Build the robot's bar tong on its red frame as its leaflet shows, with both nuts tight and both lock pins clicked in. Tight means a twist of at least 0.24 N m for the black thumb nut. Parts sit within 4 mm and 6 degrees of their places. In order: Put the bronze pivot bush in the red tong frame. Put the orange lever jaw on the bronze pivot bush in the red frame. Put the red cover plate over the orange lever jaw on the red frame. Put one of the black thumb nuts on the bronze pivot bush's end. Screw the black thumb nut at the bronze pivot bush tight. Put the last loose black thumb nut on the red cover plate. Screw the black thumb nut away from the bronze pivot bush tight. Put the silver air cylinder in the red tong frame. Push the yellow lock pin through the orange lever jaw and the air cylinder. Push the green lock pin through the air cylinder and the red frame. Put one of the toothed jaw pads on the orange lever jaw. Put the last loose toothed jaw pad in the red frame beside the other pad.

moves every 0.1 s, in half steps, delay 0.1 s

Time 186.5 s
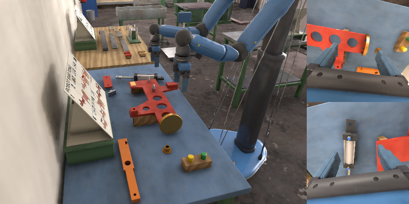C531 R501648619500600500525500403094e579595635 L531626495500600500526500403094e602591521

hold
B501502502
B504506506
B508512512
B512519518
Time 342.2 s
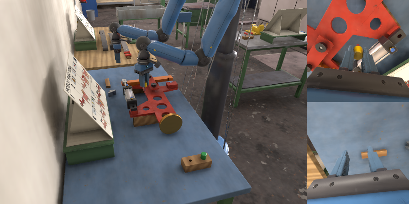C531 R435651636500600500529500404046e514604637 L483644538501600499432500427022e560604539

L428498600
L426498598
L430500596
L431500595
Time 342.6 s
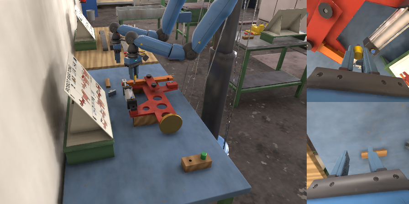C531 R435651636500600500529500404046e514604637 L467644560501600499432500427022e544597547

L432504592
L438510583
L456518559
L473522535
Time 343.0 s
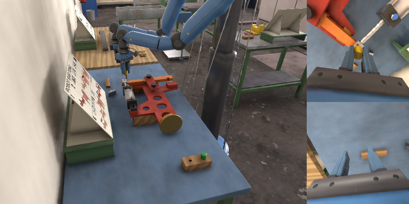C531 R435651636500600500529500404046e514604637 L454647577501600499432500427022e531586556

L488516515
hold
hold
hold
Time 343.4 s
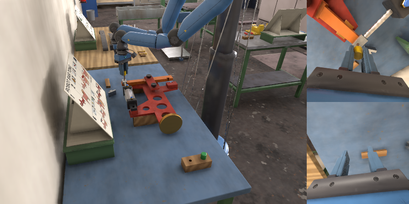C531 R435651636500600500529500404046e514604637 L453649579500600500432500427022e529584557

L498500501500506500500
L497502502500510500500
L497504502
L498506501
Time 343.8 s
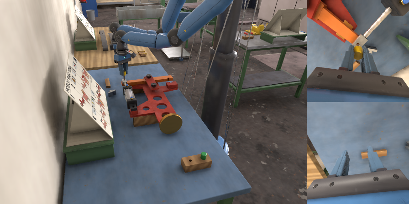C531 R435651636500600500529500404046e514604637 L452650579500600499428500430022e529584557

L500508500
L502510499
hold
hold
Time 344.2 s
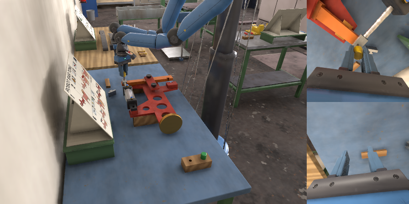C531 R435651636500600500529500404046e514604637 L452651579500600500428500430022e529584557

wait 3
L502500499
hold
hold
L502502499
L502506499
L503508498
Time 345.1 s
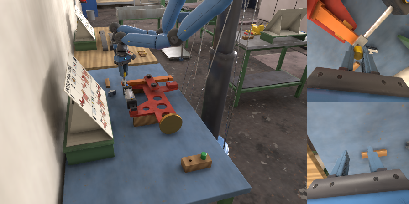C531 R435651636500600500529500404046e514604637 L452652579500600500428500430022e529584557

L503506498
L503508498
L502510499
L502512499
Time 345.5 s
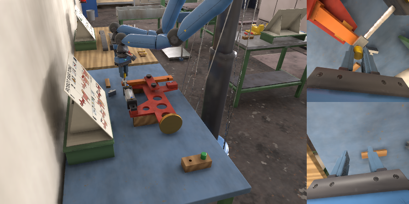C531 R435651636500600500529500404046e514604637 L453653579500600500428500430022e529584557

L500512500
L500514500
L502514499
L502514499
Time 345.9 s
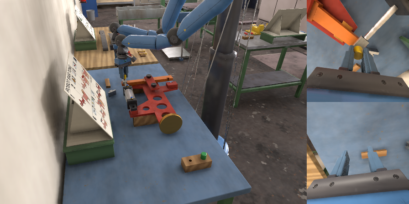C531 R435651636500600500529500404046e514604637 L453655579500600500428500430022e528583557

L502518499
L501520502
L501520502
L501520502
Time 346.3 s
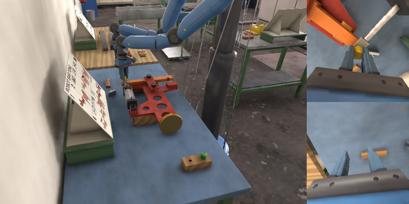C531 R435651636500600500529500404046e514604637 L453657579500600499429499430022e528583558

hold
hold
hold
hold
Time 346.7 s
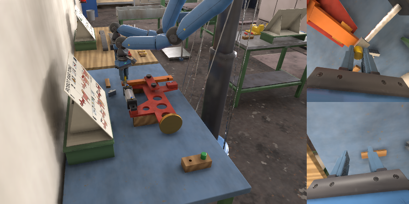C531 R435651636500600500529500404046e514604637 L453658579500600499429500430022e527582558

L500502500
L500494500
hold
L498494501500500500515
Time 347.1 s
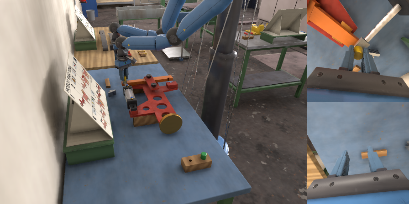C531 R435651636500600500529500404046e514604637 L453658579500600499428500430022e528583558

L498494501501500502511
L500496500
hold
hold
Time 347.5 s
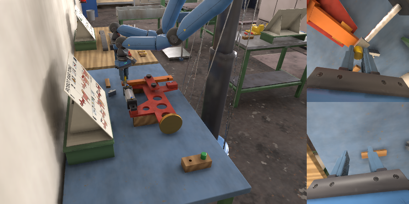C531 R435651636500600500529500404046e514604637 L453658579500600500428500430022e528583557

hold
hold
hold
hold
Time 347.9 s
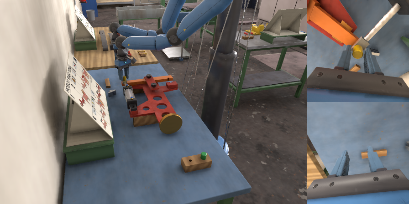C531 R435651636500600500529500404046e514604637 L453658579500600500428500430033e528583557

hold
hold
L500478500
L503458498500498500500
L519460485
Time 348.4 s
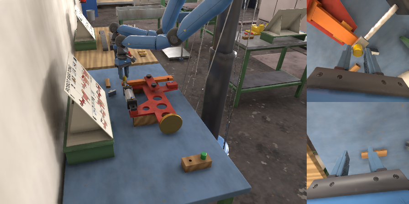C531 R435651636500600500529500404046e514604637 L453653579500600500429500430033e529584557

L540470466499498498513
L564484445
L583496427500500500500
L591502417
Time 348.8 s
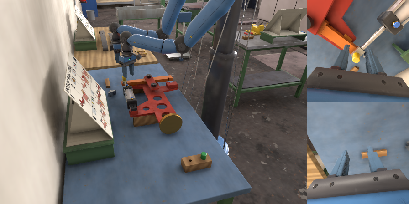C531 R435651636500600500529500404046e514604637 L466649568499600500429499429046e544596550

L590504415
L589508413
L587510412
L585508408
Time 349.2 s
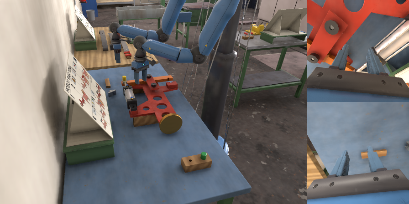C531 R435651636500600500529500404046e514604637 L485650549499600500429500429046e564605542

L584506407
L585504404
L582506403
L578506401
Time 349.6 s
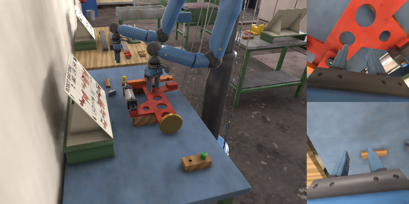C531 R435651636500600500529500404046e514604637 L503651528499600500429500429046e581608539

L572504400
L570502397
L569502395
L566506395
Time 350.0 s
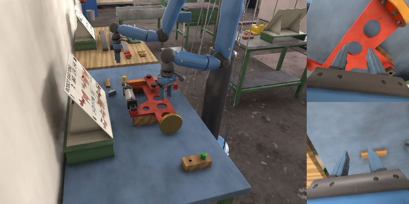C531 R435651636500600500529500404046e514604637 L519651505499600501429500429046e589609540

L564508391
L560506389
L555506388
L550514389
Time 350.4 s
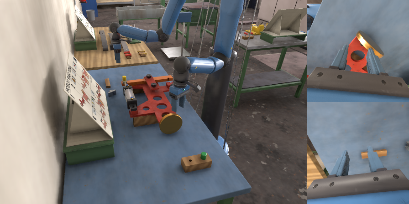C531 R435651636500600500529500404046e514604637 L532653481499600501429500429046e587608538

L547520388
L546522386
L545520385
L544518383
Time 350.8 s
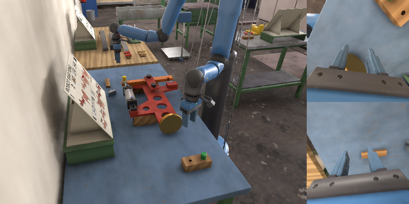C531 R435651636500600500529500404046e514604637 L542657457499600501429500429046e581607526

L544518383
L540520388
L536522400
L524526433
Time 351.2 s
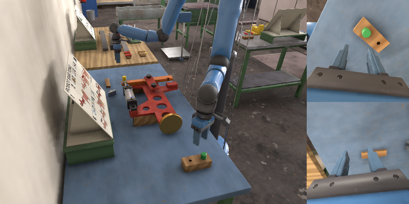C531 R435651636500600500529500404046e514604637 L551662433500600501429500429046e577602508

L512528465
L504518485
hold
hold
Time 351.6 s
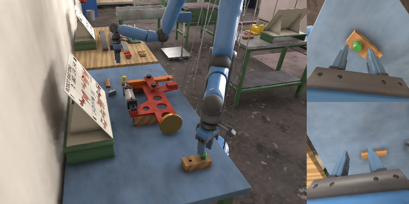C531 R435651636500600500529500404046e514604637 L553666428500600500429500429046e577600504

hold
hold
hold
hold
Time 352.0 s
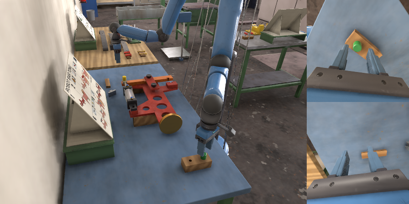C531 R435651636500600500529500404046e514604637 L553666428500600500429500429046e577600504

L499500498
hold
L500500500
hold
hold
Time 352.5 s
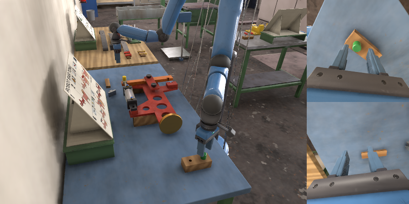C531 R435651636500600500529500404046e514604637 L552666428500600500429500429046e577600503

L502514503
L503530505
L502536506
L499534503500500500460
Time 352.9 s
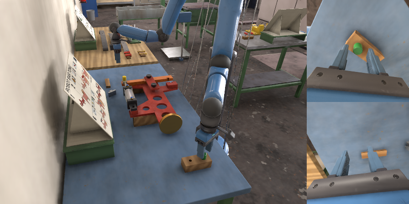C531 R435651636500600500529500404046e514604637 L553672429500600500429500429046e577600504

L500524500500500500460
L500510500500500500460
L500502500
L500500500500500500463
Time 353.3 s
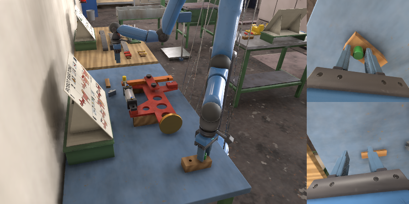C531 R435651636500600500529500404046e514604637 L553675429500600500429500429023e577600503

hold
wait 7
L499498503
hold
hold
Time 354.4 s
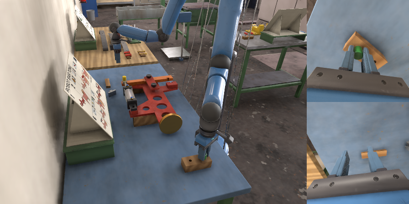C531 R435651636500600500529500404046e514604637 L553675429500600500429500429022e577600503

L501480502
L501458502
L496450508
L487452516
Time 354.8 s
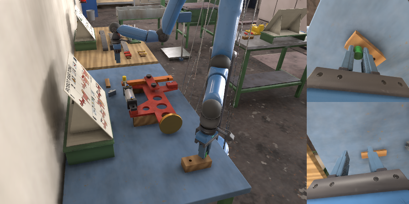C531 R435651636500600500529500404046e514604637 L553669429500600500429500429022e577601505

L462460540
L437466557500502500500
L422470570500504500500
L414470576500504500500
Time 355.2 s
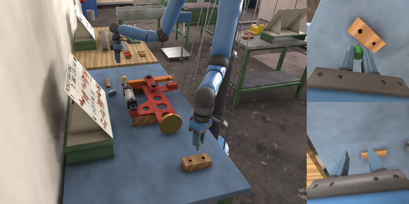C531 R435651636500600500529500404046e514604637 L542660439500600499429500430022e575603513

L411472580
L412474581503502501500
L412474581
L413472578
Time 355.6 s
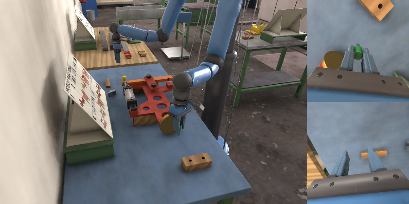C531 R435651636500600500529500404046e514604637 L523654457500600499427500431022e571604519

L414474580
L415476582
L414480583
L409484583
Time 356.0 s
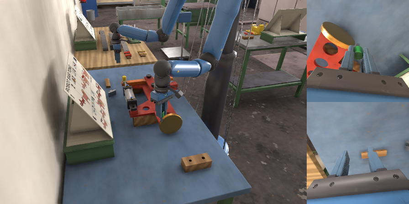C531 R435651636500600500529500404046e514604637 L504648475500600500427500431022e565604523

L408486582
L409486579
L412490574
L421494568
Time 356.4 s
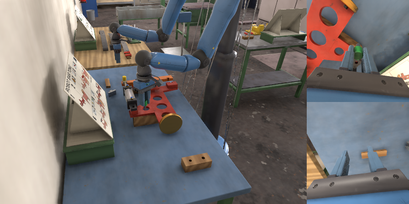C531 R435651636500600500529500404046e514604637 L483646493501600500427500431022e553600525

L444506550
L469516526
L490512510
L498504501
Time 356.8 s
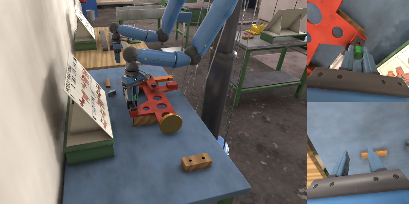C531 R435651636500600500529500404046e514604637 L473648502500600500427500431022e548598527

hold
hold
L500504500500504500500
L500510500500508500500
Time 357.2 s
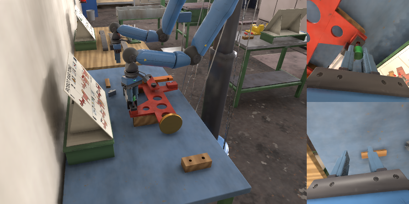C531 R435651636500600500529500404046e514604637 L473648502500600500427500432022e548598527

L500510500
L502508499500502500500
L502510499
L503510501
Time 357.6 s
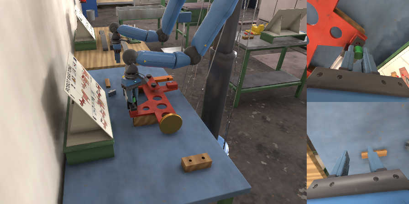C531 R435651636500600500529500404046e514604637 L473650502500600500425500434022e548598527

L503506501
hold
hold
hold
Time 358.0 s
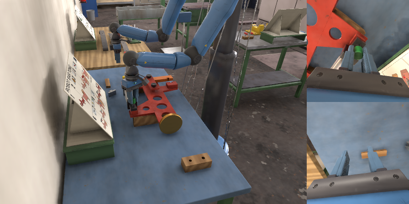C531 R435651636500600500529500404046e514604637 L473652502500600500425500434022e549598527

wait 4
L503502501
L503504501
L503506501
L504504502
L504504502
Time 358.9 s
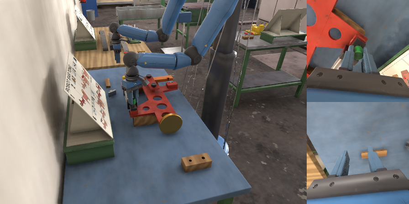C531 R435651636500600500529500404046e514604637 L473653502500600500425500434022e549598527

L504502502
L504502502
L502504503
L502506503
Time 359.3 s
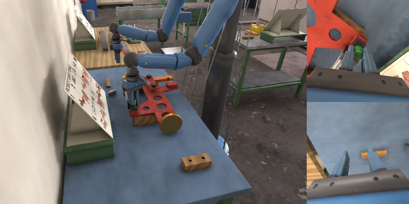C531 R435651636500600500529500404046e514604637 L473653502500600500425499434022e549599527

L504510502
L503514501
L504516502
L504514502
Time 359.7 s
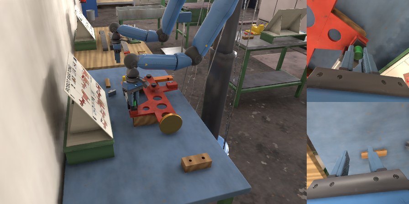C531 R435651636500600500529500404046e514604637 L473655502499600500425499434022e549599527

L504514502
L504518502
L501522502
L502522503
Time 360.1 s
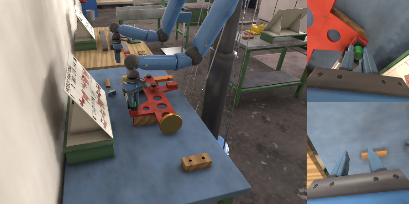C531 R435651636500600500529500404046e514604637 L473657502499600500425499434022e549599527

L502520503
L502518503
hold
hold
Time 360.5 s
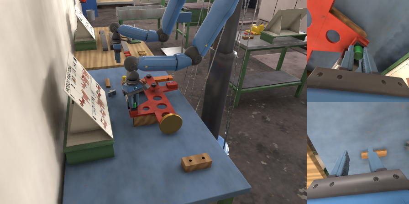C531 R435651636500600500529500404046e514604637 L473658502500600500425499434022e549598527

hold
L502506503
L501498502
L501496502
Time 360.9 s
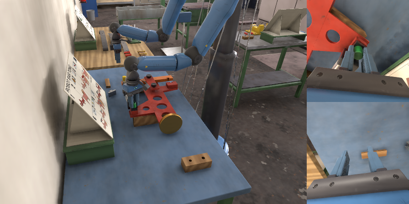C531 R435651636500600500529500404046e514604637 L473658502500600500425500434022e549599527

L501496502502500499514
L502496503500500500511
L502498503
hold
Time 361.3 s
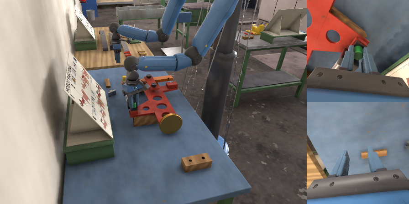C531 R435651636500600500529500404046e514604637 L473658502500600500425500434022e550599527

L501498502502500499500
hold
L500500500
hold
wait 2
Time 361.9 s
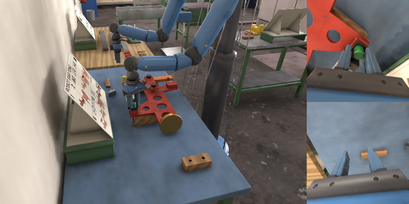C531 R435651636500600500529500404046e514604637 L474658502500600500425500434033e549598527

R501500523499506503500 L500480500
R502502549499514506500 L501462502498500501500
R502502557499516506500 L504458509
R503500551499514506500 L510462522
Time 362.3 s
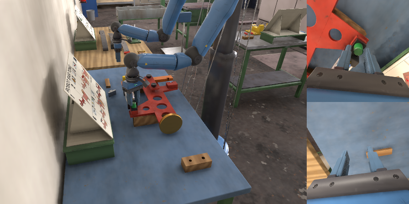C531 R435651644497600500521500402046e516604639 L474652503500600500425500434033e550599527

R502498532499510506500 L515472540
L524482556
L528492563
L528498563
